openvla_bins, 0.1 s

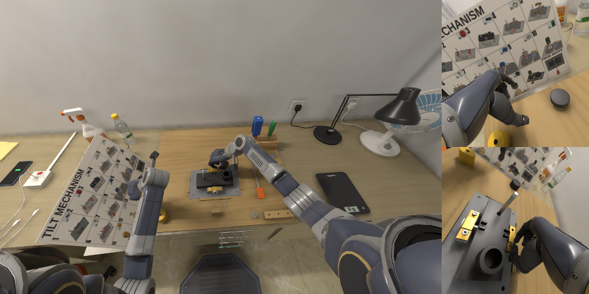R -15 110 819, 0 64 77, -98 -14 12, 0, tips 18 35 106, 19 55 108, 6 44 67, -10 42 60, -21 41 54. L -328 185 699, -2 42 91, 100 -6 6, 55, tips 16 1 124, 15 -95 126, 6 -43 74, -10 -40 66, -21 -39 60. Base. Head -4 50. Camera 759, 0 -64 -77

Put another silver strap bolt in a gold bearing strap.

128 129 129 128 128 128 0 128 128 128 128 128 128 128 128 128 128 128 128 128 128 128 128 128 128 128 128 128 146 128 128 128 128 128 128 128 128 128 128 128 128 128 128 128 128 128 128 128 128
